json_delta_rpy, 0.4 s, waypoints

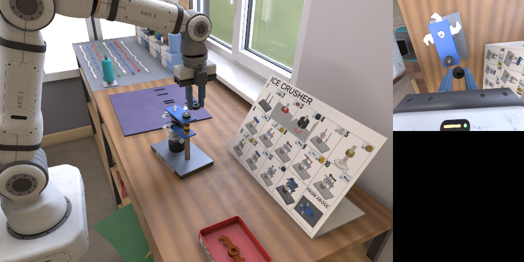R 539 47 229, 1 0 -100, 100 8 1, 25. Camera 266 -694 643, 29 79 -54, 94 -35 0

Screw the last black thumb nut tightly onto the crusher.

{"arm": {"position": {"x": -38.0, "y": 74.2, "z": -1.3}, "rotation": {"roll": 0.2, "pitch": 0.2, "yaw": 15.1}, "grip": 0.00}}
